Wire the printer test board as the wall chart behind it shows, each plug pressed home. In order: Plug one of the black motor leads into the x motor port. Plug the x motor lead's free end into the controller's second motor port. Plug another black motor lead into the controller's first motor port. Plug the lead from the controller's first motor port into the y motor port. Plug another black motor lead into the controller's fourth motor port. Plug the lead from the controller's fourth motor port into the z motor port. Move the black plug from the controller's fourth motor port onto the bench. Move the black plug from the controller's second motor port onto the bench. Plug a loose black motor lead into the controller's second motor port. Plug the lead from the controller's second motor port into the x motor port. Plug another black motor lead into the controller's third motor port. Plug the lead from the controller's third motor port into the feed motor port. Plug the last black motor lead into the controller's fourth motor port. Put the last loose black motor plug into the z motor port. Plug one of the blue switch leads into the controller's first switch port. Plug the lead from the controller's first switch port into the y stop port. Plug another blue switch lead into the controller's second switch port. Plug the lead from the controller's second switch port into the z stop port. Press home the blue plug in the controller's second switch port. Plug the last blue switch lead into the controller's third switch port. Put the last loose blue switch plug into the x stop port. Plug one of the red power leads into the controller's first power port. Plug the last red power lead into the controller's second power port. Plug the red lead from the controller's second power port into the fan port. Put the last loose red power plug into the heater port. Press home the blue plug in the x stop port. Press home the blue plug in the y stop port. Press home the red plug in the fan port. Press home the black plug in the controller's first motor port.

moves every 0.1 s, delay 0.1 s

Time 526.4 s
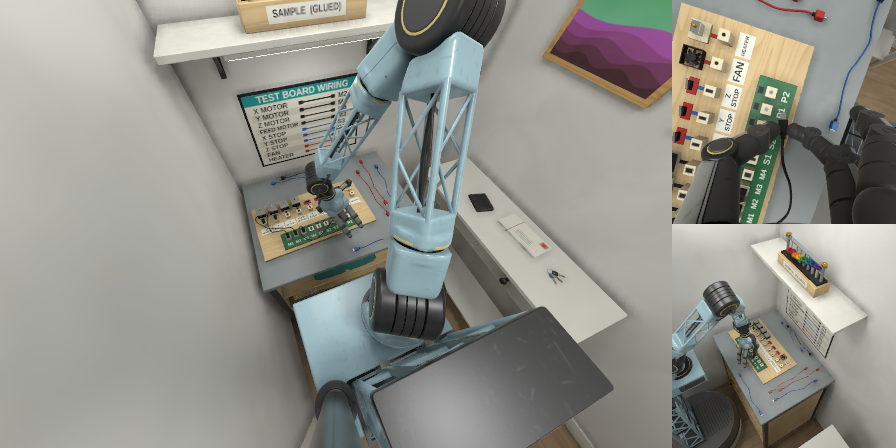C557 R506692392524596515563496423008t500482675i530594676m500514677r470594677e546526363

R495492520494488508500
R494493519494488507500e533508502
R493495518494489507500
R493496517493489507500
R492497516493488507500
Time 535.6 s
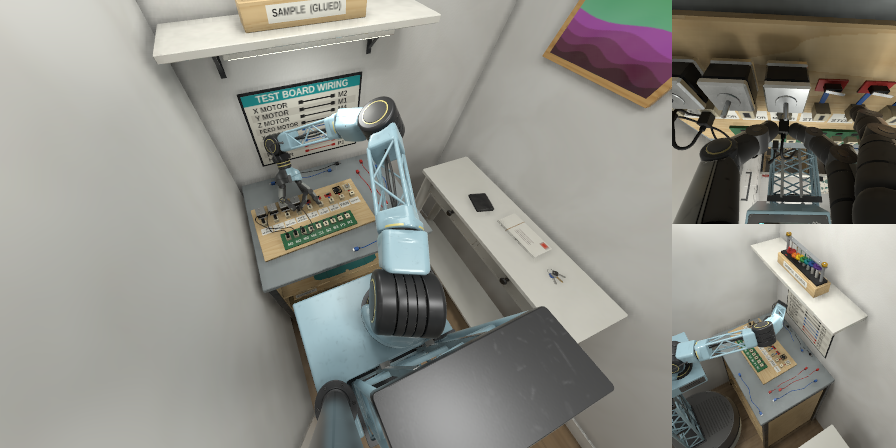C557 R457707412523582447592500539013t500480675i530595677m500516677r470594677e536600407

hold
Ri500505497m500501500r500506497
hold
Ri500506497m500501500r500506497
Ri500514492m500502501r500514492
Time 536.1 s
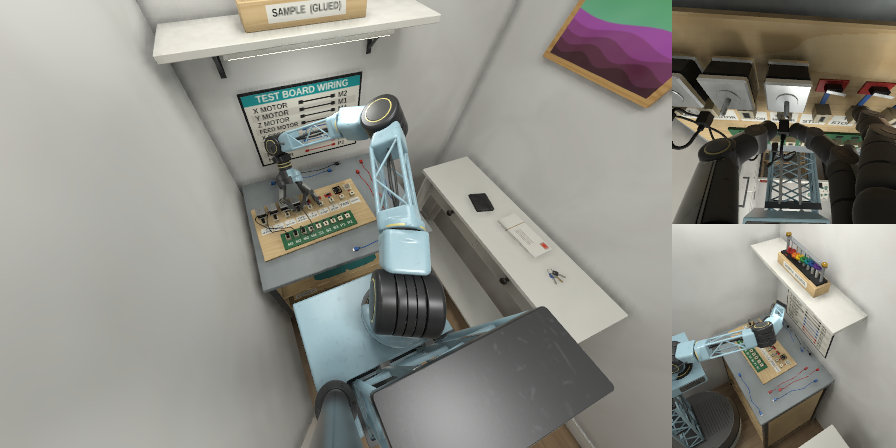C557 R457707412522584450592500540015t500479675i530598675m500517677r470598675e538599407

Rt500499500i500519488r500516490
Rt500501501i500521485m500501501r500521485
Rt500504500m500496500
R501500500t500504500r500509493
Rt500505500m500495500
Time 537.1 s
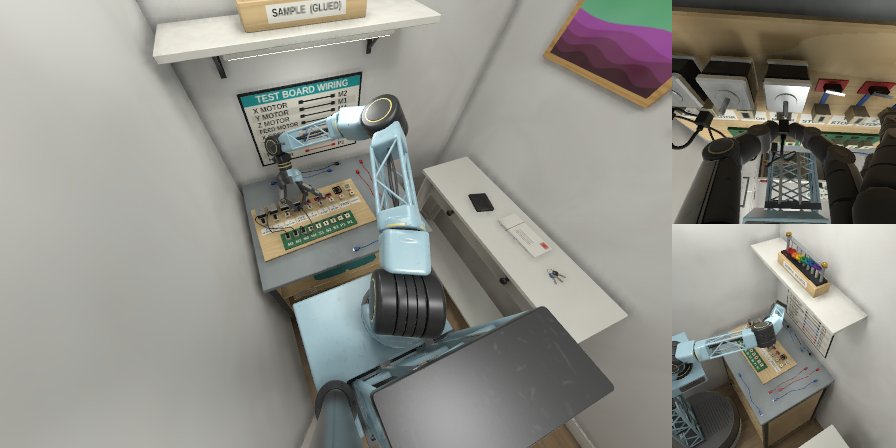C557 R457707412522584450592500540008t500483675i530620661m500514677r470621660e538599407

Rt500523489i500492506m500466481r500492506
Ri500492505r500492506
R500500500i500492505r500492505
R500501500i500492505r500492505
R500502501i500492505
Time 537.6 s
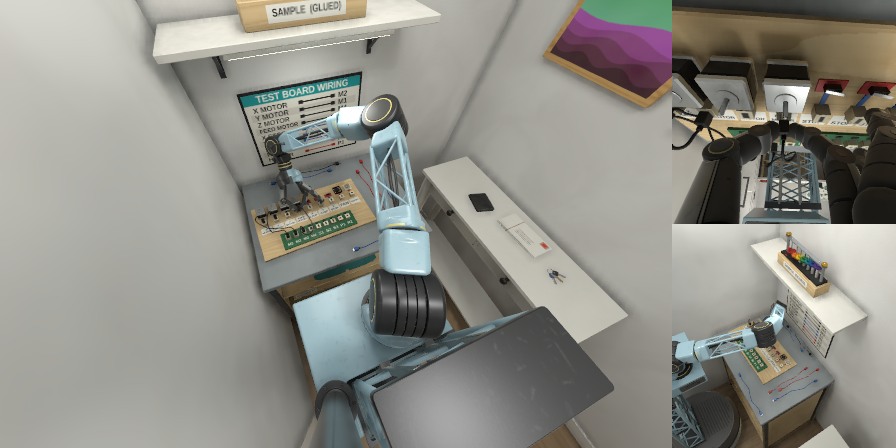C557 R457708412522584450592500540007t500484675i530608669m500514677r470609669e538599407

R500503501i500492505r500494503
R500505500i500492504
R500506500i500495502r500495503
R500506500t500522490i500497501r500495502
R500507499
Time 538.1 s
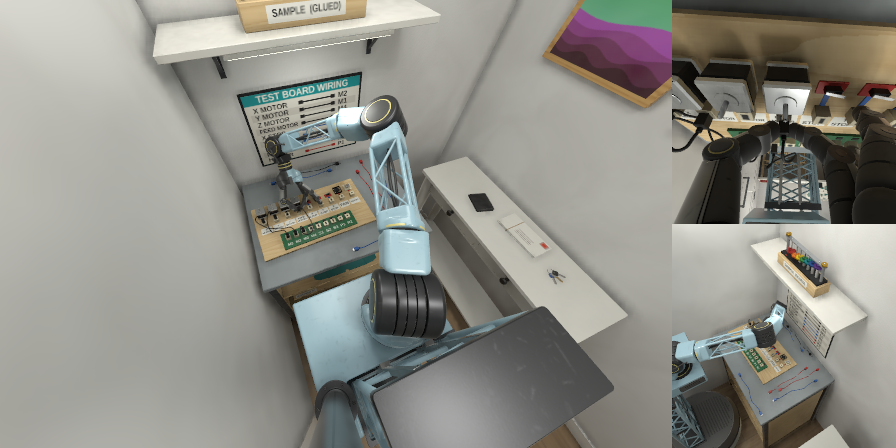C557 R457708412522583450592500540007t500484675i530596676m500514677r470601674e538599407

hold
Ri500499500r500498501
R500503499
R500501499
R500499499
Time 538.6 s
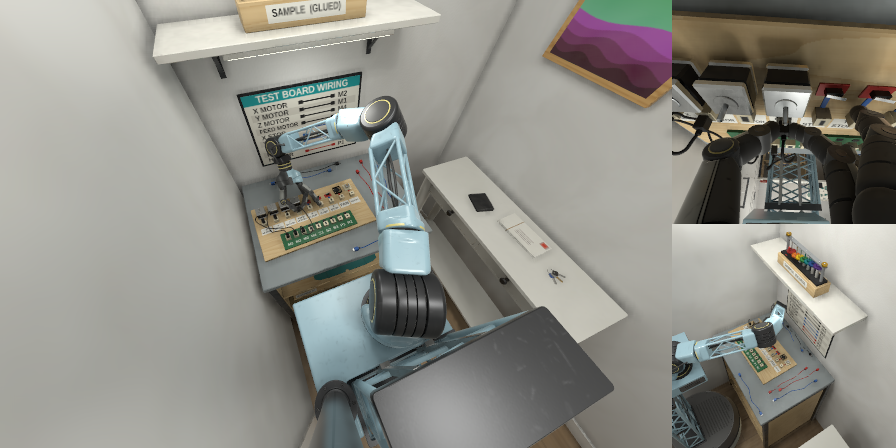C557 R457709412522583450592500540007t500484675i530594676m500514677r470595676e537600407

R500498500
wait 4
R500498499
R500497499
hold
hold
R499499499t500526487m500461477
R499501499m500460476
R500503500
R500504500
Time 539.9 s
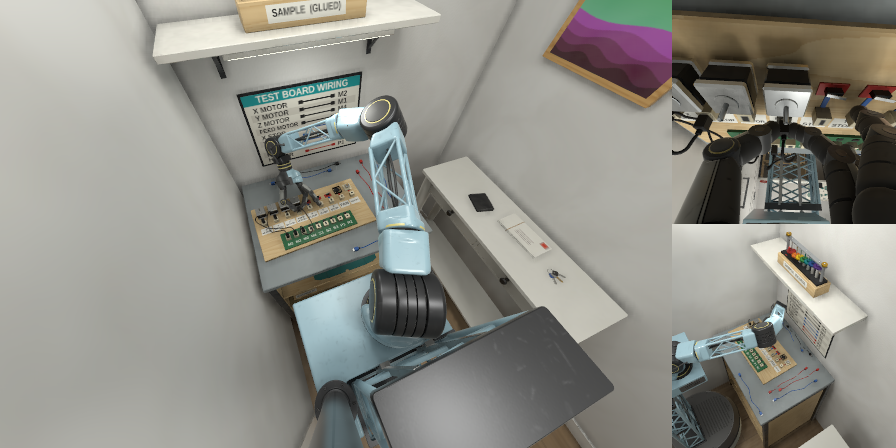C557 R457709412522584450592500540007t500484675i530595676m500514677r470595676e537600407

R501505500
R501506500
R501506499
hold
R501506500
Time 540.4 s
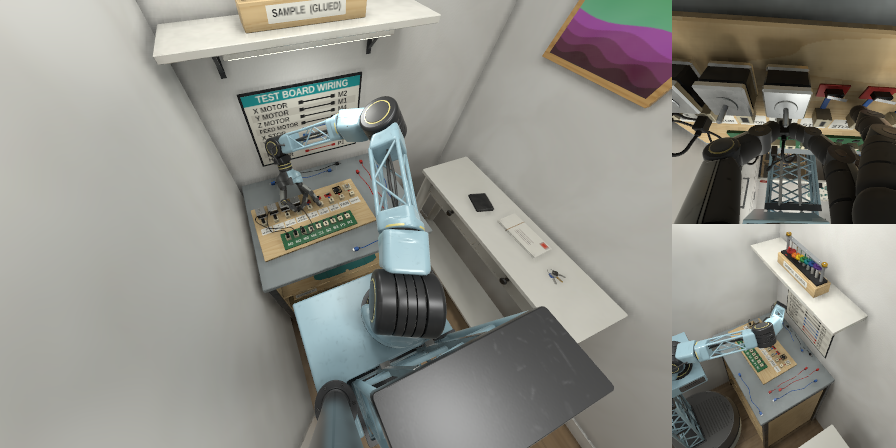C557 R457709412522583450592500540007t500484675i530595676m500514677r470595676e537600407

hold
hold
R501505499
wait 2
R500504499
R500502500
R500501500
R501499500
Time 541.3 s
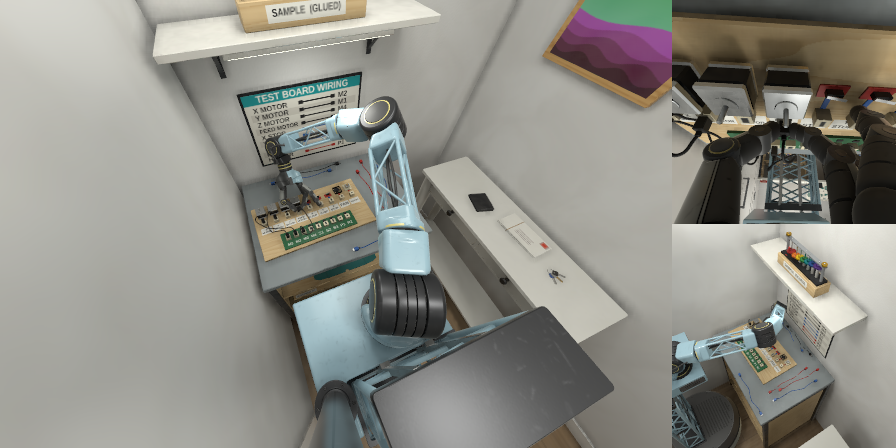C557 R457709412522583449592500540007t500484675i530595676m500514677r470595676e537600407

R501498500
R500497499
hold
hold
hold
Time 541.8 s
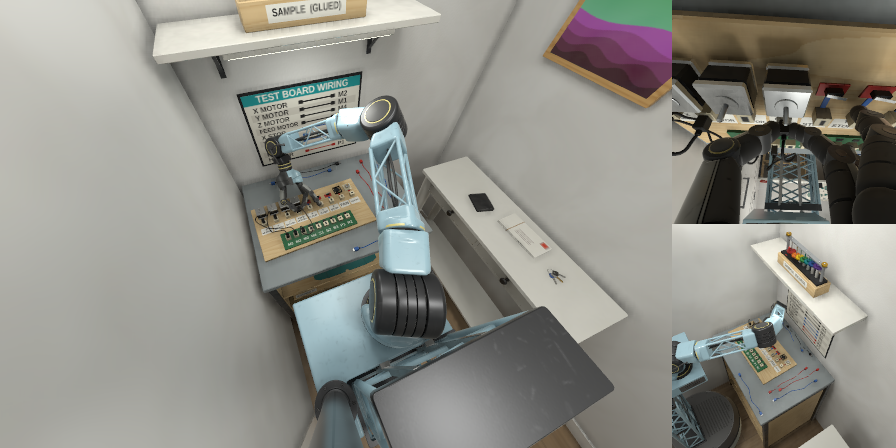C557 R457709412522584450592500540007t500484675i530595676m500514677r470595676e538600407

Rt500514494m500478490
Rt500499500m500499500
R500498500m500501500
hold
Rt500500499
Rt500499499i500502499m500500499r500502499
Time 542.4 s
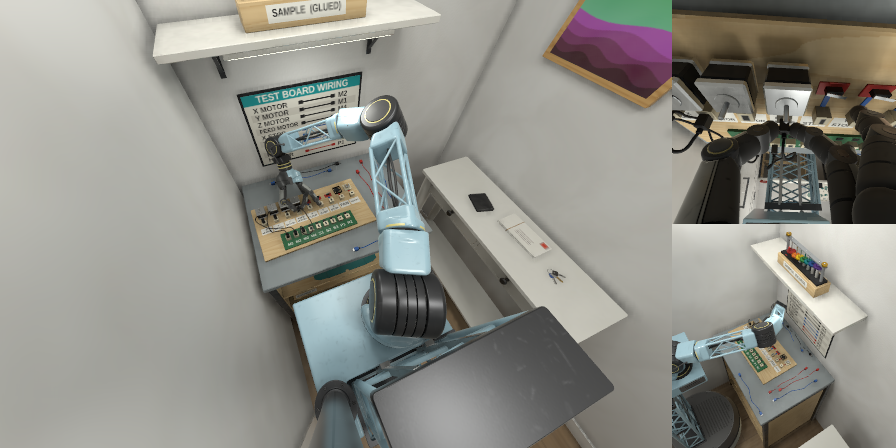C557 R457708412522584450592500540012t500482675i530595676m500517678r470595676e538599407

Rt500498499m500502499
Rt500498500
hold
Rt500499501i500512494m500501501r500512494
Rt500498501i500516491m500501501r500519489
Ri500520488r500518489
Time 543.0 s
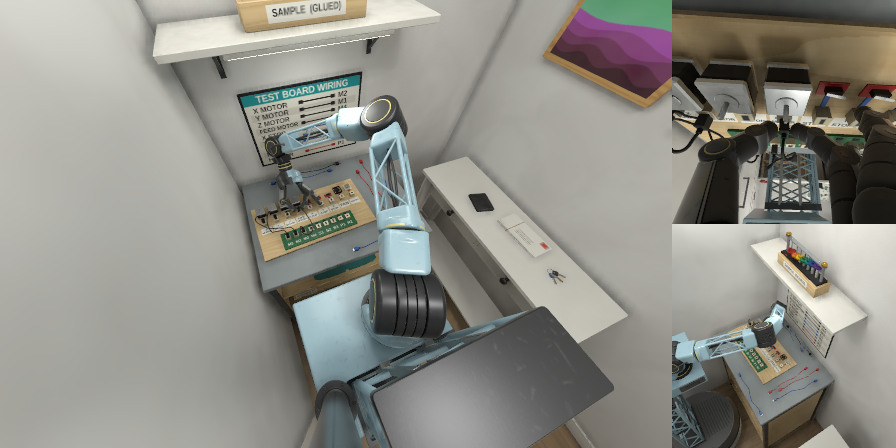C557 R457708412522584450592500540017t500479675i530603672m500519678r470603672e538599407

Ri500516489m500501500r500514490
Ri500511492r500510492
Ri500506495r500507494
Ri500503497
Ri500502498
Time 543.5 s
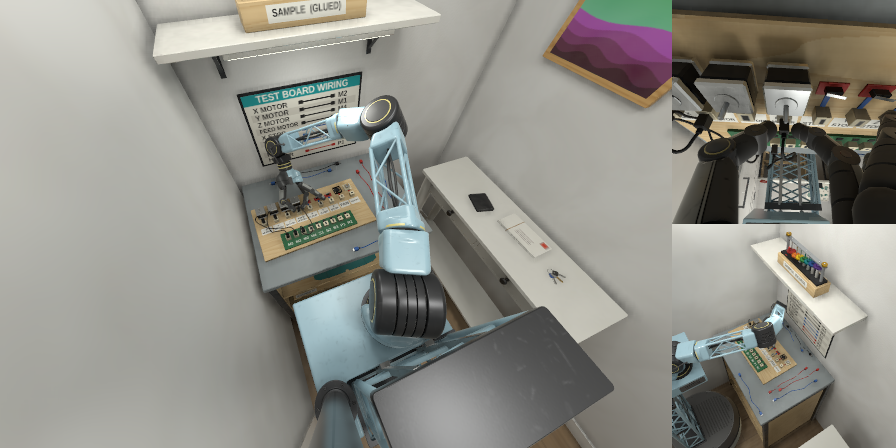C557 R457708412522584450592500540018t500478675i530623659m500520678r470623659e538599407

R500501500r500501499
Rr500501499
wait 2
Rt500501500m500499500
R501500500t500504500m500496500
hold
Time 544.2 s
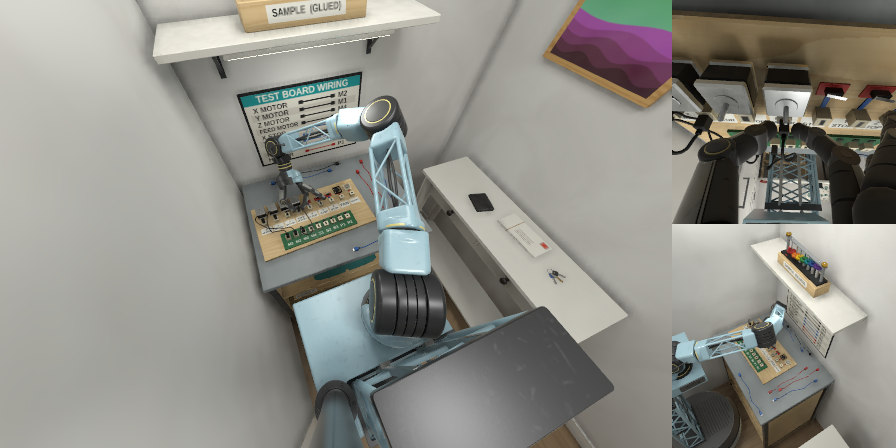C557 R457709412522584450592500540018t500479675i530624657m500520678r470625657e538600407

R501500500t500504500m500495500
Rt500499500m500495500
Rm500499500
Rt500509497i500497502m500488495r500497502
Rt500519493i500493506m500475488r500493506
Rt500525489i500492506m500466481r500492506
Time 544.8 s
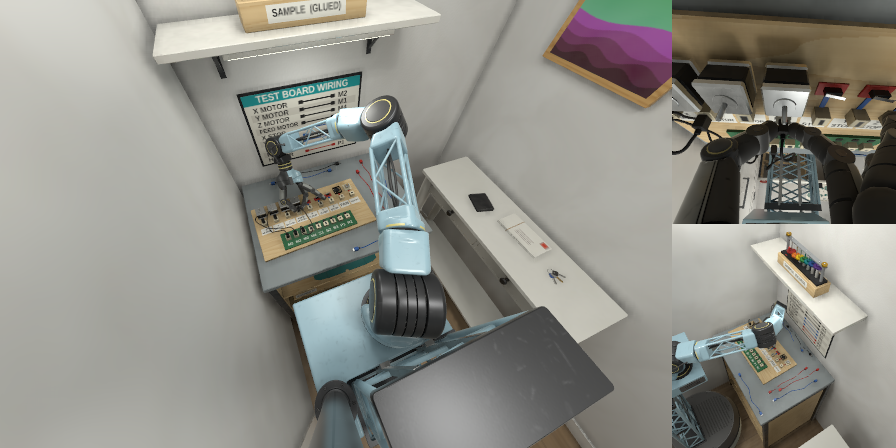C557 R457709412522584450592500540009t500482675i530622659m500514678r470622659e538599407

Ri500492506r500492506
Rt500523489i500492506m500466481r500492506
Ri500492505r500492505
R500499501i500492505r500492505
R501498501i500492505r500492505
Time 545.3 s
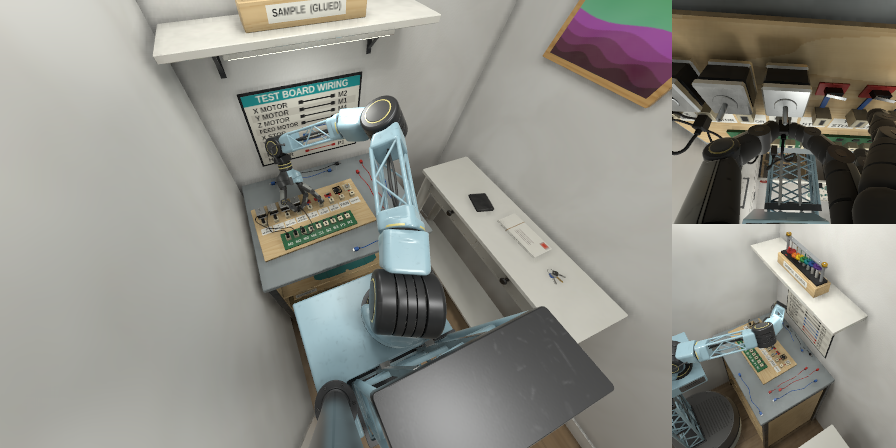C557 R457709412522584450592500540007t500483675i530610668m500514677r470610668e538600407

R501497500i500492505r500492505
R501495500i500492504r500492505
R500494500i500491504r500492504
R500494500
hold
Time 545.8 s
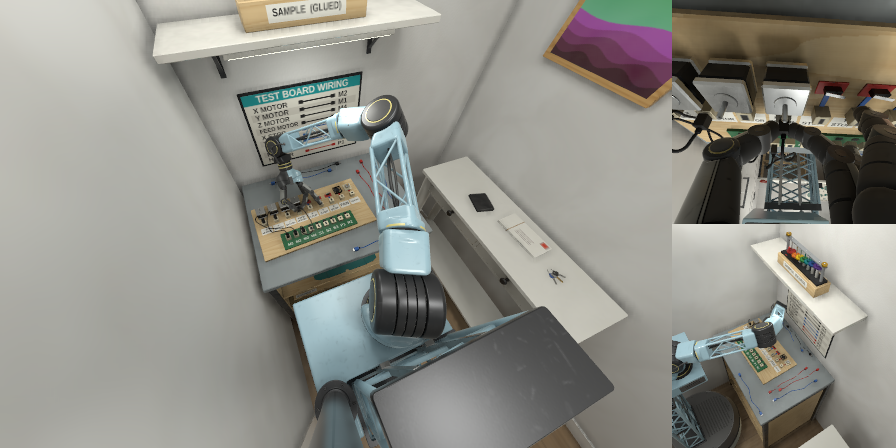C557 R458708412522584450592500540007t500483675i530597675m500514677r470598675e538599407

R500496500i500498501r500498501
hold
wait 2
R500497500
R500495500
R500494500
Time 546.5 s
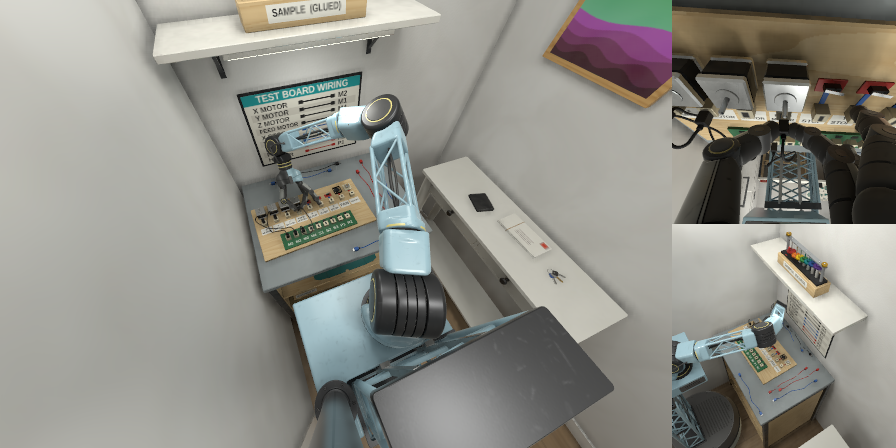C557 R457707412522584450592500540007t500483675i530594676m500514677r470595676e538598406

R500495500
R500496500
R500497500
R500498500
hold
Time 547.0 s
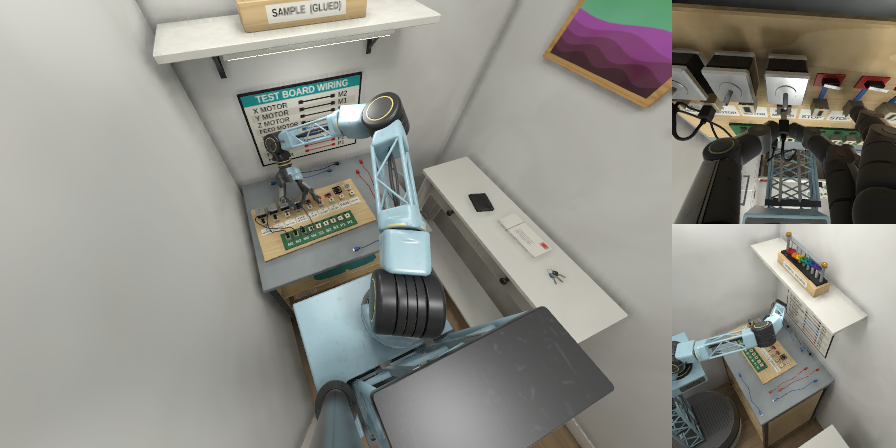C557 R457705412522584450592500540007t500483675i530594676m500514677r470595676e539597406

hold
R499501500499500498500
R499502500498500497500
R498503500498500497500
R500503499
